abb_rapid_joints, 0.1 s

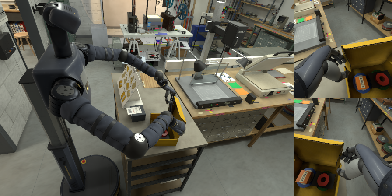R joints 73 39 -97 87 45 -43 98, 641 -134 1063, 6 46 -89, 94 -31 -10, 29, tips 15 26 124, 21 71 125, 4 69 125, -12 69 122, -27 71 110. L joints 71 31 -90 69 71 -36 55, 679 108 1064, -8 -45 -89, -99 -3 11, 27, tips 15 -25 124, 21 -66 125, 4 -68 125, -13 -68 121, -28 -71 109. Torso joints 919. Base. Camera 261 -765 1860, 20 75 -63, 98 -20 8
T_ROB_R: MoveAbsJ [73.3,39.1,-97.2,87.3,44.8,-42.7,98.3], vmax, fine, tool0;
T_ROB_R: g_MoveTo 29.1;
T_ROB_R: Set_thumb [14.6,25.6,124.4];
T_ROB_R: Set_index [21.5,70.7,125.2];
T_ROB_R: Set_middle [3.8,68.7,125.0];
T_ROB_R: Set_ring [-12.4,69.2,121.7];
T_ROB_R: Set_little [-27.0,71.0,109.5];
T_ROB_L: MoveAbsJ [71.2,31.5,-90.3,69.1,71.5,-35.8,55.4], vmax, fine, tool0;
T_ROB_L: g_MoveTo 26.8;
T_ROB_L: Set_thumb [14.7,-25.3,124.3];
T_ROB_L: Set_index [21.0,-65.8,125.3];
T_ROB_L: Set_middle [4.0,-68.5,125.1];
T_ROB_L: Set_ring [-12.8,-68.4,121.3];
T_ROB_L: Set_little [-27.7,-70.8,109.5];
Set_torso [919.2];
Set_base [0.0,0.0,0.0];

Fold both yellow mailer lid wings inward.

T_ROB_R: MoveAbsJ [73.4,39.1,-97.1,87.4,44.7,-42.7,98.4], vmax, fine, tool0;
T_ROB_R: Set_thumb [14.6,25.7,124.5];
T_ROB_R: Set_index [21.6,69.7,126.2];
T_ROB_R: Set_middle [3.9,68.8,125.0];
T_ROB_R: Set_ring [-12.4,69.3,121.6];
T_ROB_R: Set_little [-27.0,70.4,109.5];
T_ROB_L: MoveAbsJ [71.1,31.4,-90.3,69.2,71.6,-35.8,55.4], vmax, fine, tool0;
T_ROB_L: g_MoveTo 27.2;
T_ROB_L: Set_thumb [14.8,-25.7,124.3];
T_ROB_L: Set_index [22.0,-66.8,125.3];
T_ROB_L: Set_middle [3.9,-68.4,125.1];
T_ROB_L: Set_ring [-12.8,-68.5,121.3];
T_ROB_L: Set_little [-27.7,-70.6,109.5];
Set_base [-0.1,0.0,0.0];
